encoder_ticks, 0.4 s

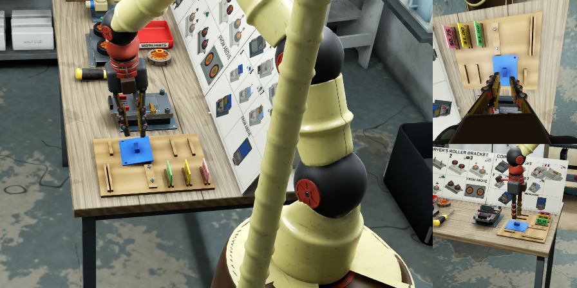R joints -11 27 26 85 -10 47 -141, 609 57 82, -5 -13 -99, 35 93 -14, 24. Torso joints 254. Base. Camera -656 734 1113, 65 -48 -60, -53 -84 10
1926,2350,2347,3014,1930,2588,443,24,254,0,0,2048

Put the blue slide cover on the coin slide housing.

1923,2356,2362,3024,1926,2558,454,24,254,0,0,2048
